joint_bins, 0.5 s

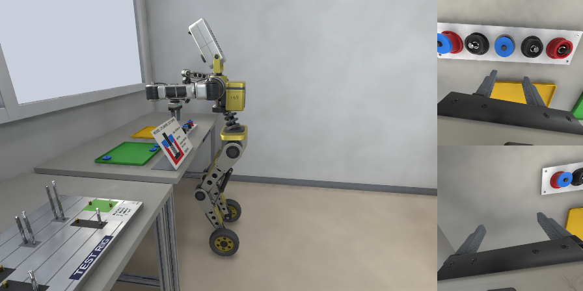R joints 101 83 -89 122 -82 100 -145, 336 -348 172, 0 0 -100, -9 100 0, 110. L joints 88 11 -92 108 -93 89 -94, 332 -28 91, 0 0 -100, 18 98 0, 54. Torso joints 385. Base. Camera -151 1414 449, 12 -93 -34, -99 -13 0

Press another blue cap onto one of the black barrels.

128 128 128 128 128 128 128 255 128 193 129 148 127 126 110 126 128 128 128 128
